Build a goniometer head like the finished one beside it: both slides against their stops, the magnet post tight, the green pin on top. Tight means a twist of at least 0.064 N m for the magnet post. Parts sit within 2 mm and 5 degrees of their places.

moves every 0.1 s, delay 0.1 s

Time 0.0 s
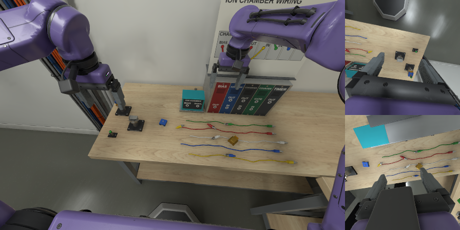C551 R556586360500600500600500492094e566518278 L450575323500600500400500508094e389531267

hold
B500500495
B500500483
B500500466
R503500500 L502500500 B500500449
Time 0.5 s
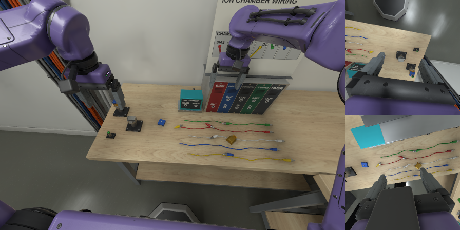C551 R556586360500600500600500492094e565518278 L450576323500600500400500508094e389531265

B500500437
R504500499 L503500500 B500500431
L502499500 B500500430
B500500432
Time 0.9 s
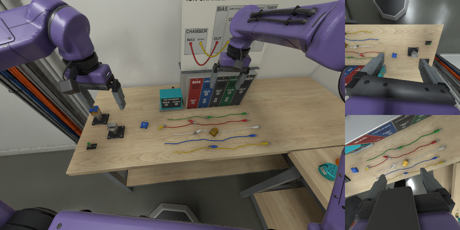C551 R557586360500600500600500492094e566518277 L450576323499600500400499508094e389531266

B500500440
R499500500 B500500452
B500500468
R498500500 B500500485
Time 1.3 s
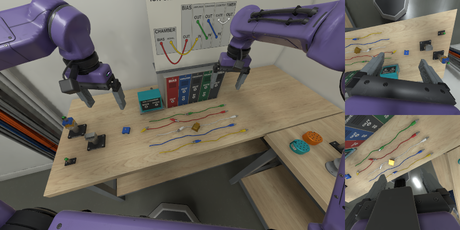C551 R557586360500600500600500492094e565518278 L451575323499600500400499508094e388531265

R496500500 L497500499
hold
hold
hold
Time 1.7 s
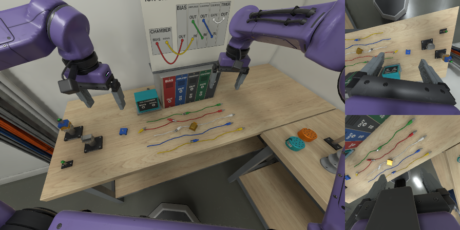C551 R556586360500600500600500492094e566518278 L450575323500600500400500508094e389531267

R502500500
L501500500
hold
hold
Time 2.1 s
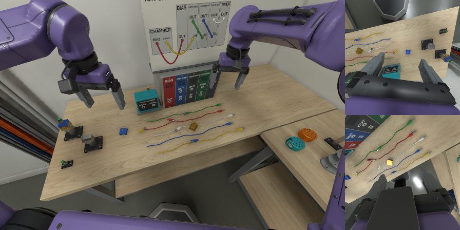C551 R556586360500600500600500492094e566518278 L450575323500600500400500508094e389531266

R505500493 L507505502500497500470e502503508
R512500484 L516512505500494500500e505505516
R522500471 L529521510500489500500e512503526
R529499461 L539529514500485500500
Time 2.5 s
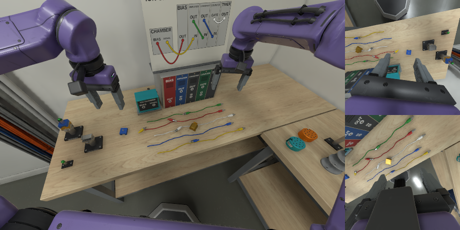C551 R559586357500600500600500492094e567516275 L454578324499600500400499503064e390532269

R535499453 L547535517500482500500
R536500450 L549537517500481499500
R529500459 L541530514500484499500
R520500471 L528521510501489499500
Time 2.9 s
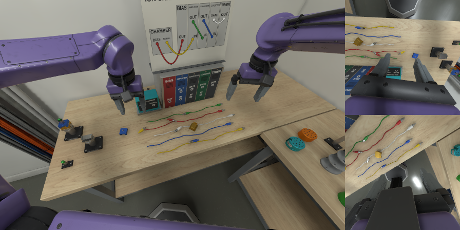C551 R572586339500600501600500492094e574507258 L471592330499600499402499479064e402532285

R513499481 L519515507501492499500
R511499484 L515513507501493499500
R510501483498500500500e515499486 L516512506500493499500
R511502481e553511486 L517512506500494499500
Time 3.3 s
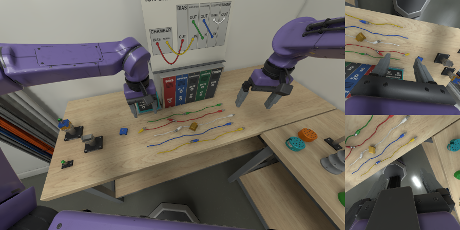C551 R576586333500600500600500492094e577505253 L478597333499600500404499471064e406532288

R515501480e585527483 L520514507500493499500
R521499475e602545480 L526519510501490500500
R525499471501500500500e595559478 L532524511501488500500
R527499466e584570477 L537528513501486500500
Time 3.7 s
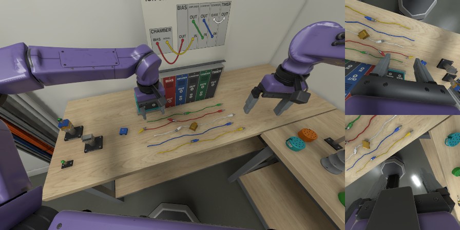C551 R581586324499600499600500492094e602513247 L485602336500600500408499461064e412534293

R529500462e571581478 L543533516500483499500
R528500462e554580480 L548538518500480499500
R524501469e535565485 L552541520500479500500
R517501479499500499500e518541491 L554541520501479500500
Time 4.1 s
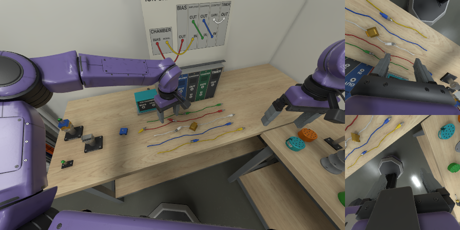C551 R592586311499600501600501492094e629541238 L501615341500600499419499442064e426538303

R508500489e507518496 L554541520501479499500
L551541520501479499500
L548538519501480499500
L542533516502483499500
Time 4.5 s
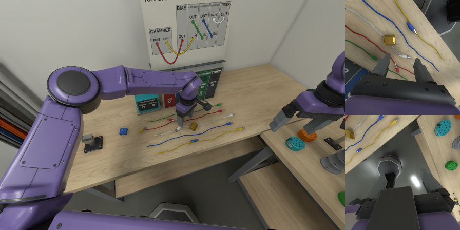C551 R595586307500600501600500492094e634552236 L520630348499600499437499422064e447550309

L533525512502488499500
L521516508501492500500
R499500499 L510508505501496500500
hold
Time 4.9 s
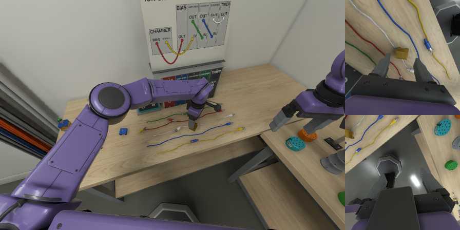C551 R595586307500600500600500492094e634552236 L532639352499600499450499414064e464561309

hold
hold
hold
L500505500
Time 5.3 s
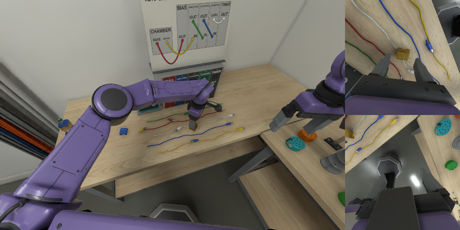C551 R595586307500600500600500492094e634552236 L532639353500600500450500414064e464561309

L500512500
L500520500500501500500
L500524500
L500523500
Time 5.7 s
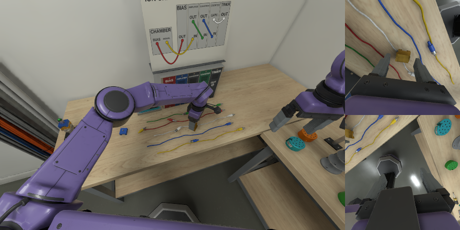C551 R595586307500600500600500492094e634552236 L532645353500600500449500414064e465565309

L500518499
L500510499
L499504500
hold
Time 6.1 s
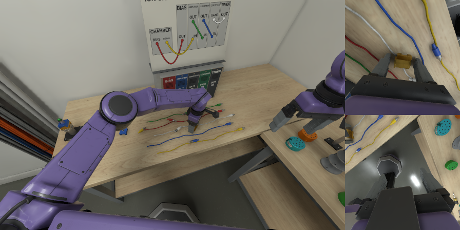C551 R595586307500600500600500492094e634552236 L532649352500600500449500414064e465567309

hold
L500500500
L500500500500500500460
L500500500500500500460
L500500500500500500460
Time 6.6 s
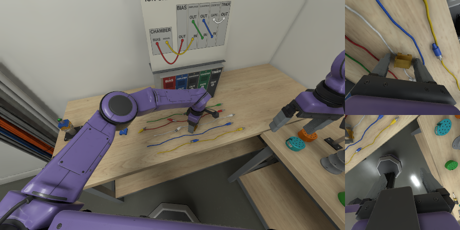C551 R595586307500600500600500492094e634552236 L532650353500600500449500414043e465568310

L500500500500500499490
L500500500500500499490
L500500500500500500490
hold
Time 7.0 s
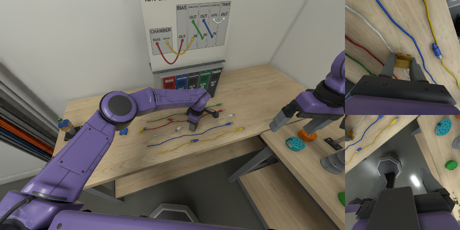C551 R595586307500600500600500492094e634552236 L532650353500600500449500414039e465568310

hold
L500498500
L500491500
L497482499500499500500
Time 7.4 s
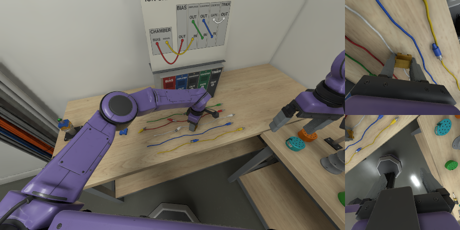C551 R595586307500600500600500492094e634552236 L532649353500600500449500414039e465567310

L484475497500497500500
L468474493500493500500
L450479491500490500500
L439487489499488500500e440472501
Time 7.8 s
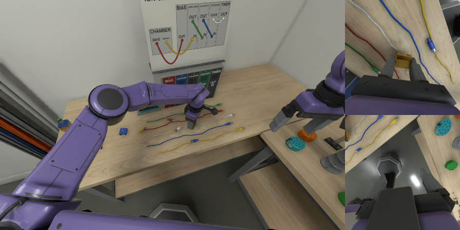C551 R595586307500600500600500492094e633552236 L527642352500600501452501412039e458561311

L434493487499487500500e438476497
L434495487499486500500e439480492
L434494486499486500500e440483488
L433494487499486500500
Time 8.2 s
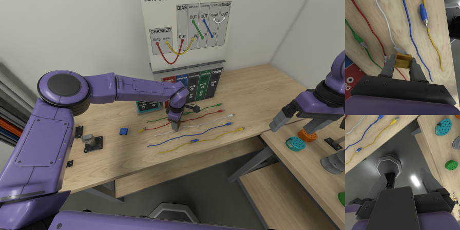C551 R595586307500600500600500492094e634552236 L505639348501600501466501406039e436552310

L433494487499487501500
L433496487499487501500
L433496487499486501500
L433495487499486500500
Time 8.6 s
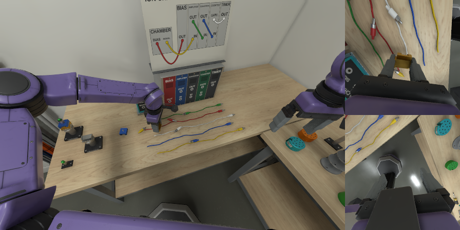C551 R595586307500600500600500492094e634552236 L481637343501600501483501402039e415547303

L433494487499486500500
L433495487500487501500
L433495487499486501500
L434495487499486501500
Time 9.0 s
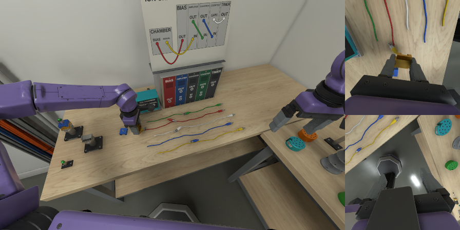C551 R595586307500600500600500492094e634552236 L457635339501600501500501400039e395547290

L434495487499486501500
L435496487499487501500
L438496488499488501500
L445496489499489501500
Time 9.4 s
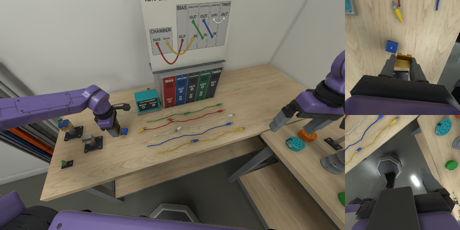C551 R595586307500600500600500492094e634552236 L430633334501600500519500402039e377555269

L457497491500491501500
L470498493500493501500
L484499496
hold
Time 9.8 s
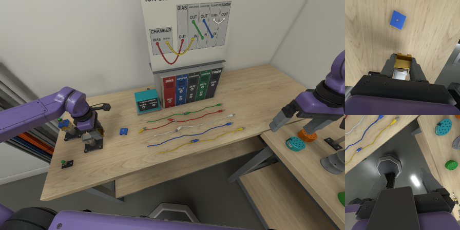C551 R595586307500600500600500492094e634552236 L416632331501600501529501404039e373563260

L498500500
hold
hold
hold
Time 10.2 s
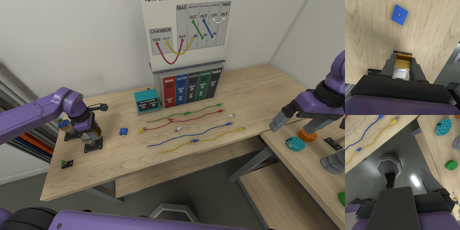C551 R595586307500600500600500492094e634552236 L414632331500600500530500405039e372565258

L498499499
L496499498e498510496
L495499497e497515494
L494499497
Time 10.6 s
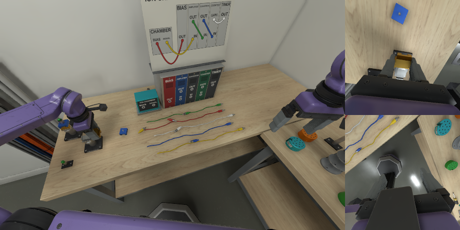C551 R595586307500600500600500492094e634552236 L413632330500600500530500405039e371568257

L493499497
L493499498
L494500498499500500500
L494500498
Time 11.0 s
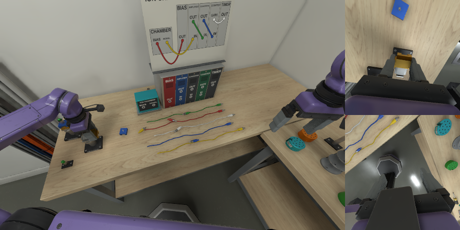C551 R595586307500600500600500492094e634552236 L411632329500600500530500405039e371571255

L494500498
L493500497
L493500498
L493500497
